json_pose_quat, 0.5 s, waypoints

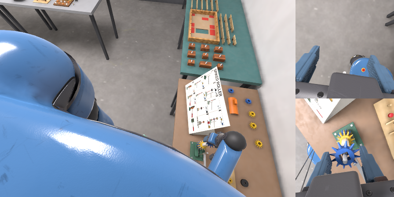R 354 -211 1005, 13 1 -99, 5 -100 0, 56. L 182 517 1057, 40 15 -91, 34 -94 0, 94. Base. Camera 84 32 1748, 39 23 -89, 51 -86 0
{"right": {"position": [0.354, -0.211, 1.005], "rotation": [0.001, -0.998, -0.026, -0.065], "gripper": 0.056}, "left": {"position": [0.182, 0.517, 1.057], "rotation": [0.038, -0.961, -0.171, -0.213], "gripper": 0.094}, "base": [0.000, 0.000, 0.000]}

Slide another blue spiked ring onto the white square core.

{"right": {"position": [0.355, -0.211, 0.999], "gripper": 0.050}, "left": {"position": [0.182, 0.518, 1.057]}}
